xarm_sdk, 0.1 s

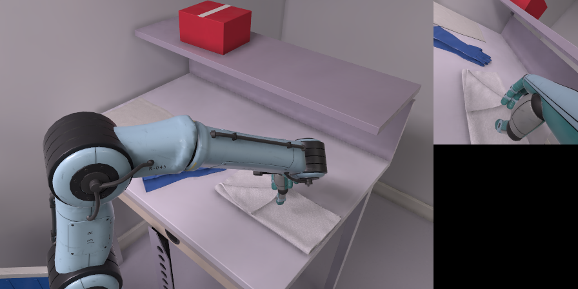R 656 308 85, 1 3 -100, 5 100 3, 34, tips 18 30 148, 25 81 150, 5 81 149, -15 82 144, -33 85 130. Camera 457 -380 788, 3 79 -61, 100 -4 0
arm.set_servo_cartesian([656.0, 307.5, 85.1, 178.2, 0.5, 177.1])
arm.set_gripper_position(254)
arm.move_thumb(18.0, 29.6, 148.0)
arm.move_index(25.2, 81.5, 149.5)
arm.move_middle(4.5, 81.5, 148.6)
arm.move_ring(-15.0, 82.2, 144.3)
arm.move_little(-32.6, 84.7, 129.6)

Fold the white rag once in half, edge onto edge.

arm.set_servo_cartesian([624.9, 311.8, 78.0, 178.1, 0.0, 189.6])
arm.move_thumb(17.6, 29.1, 148.1)
arm.move_index(25.2, 81.4, 149.5)
arm.move_little(-32.5, 84.7, 129.6)
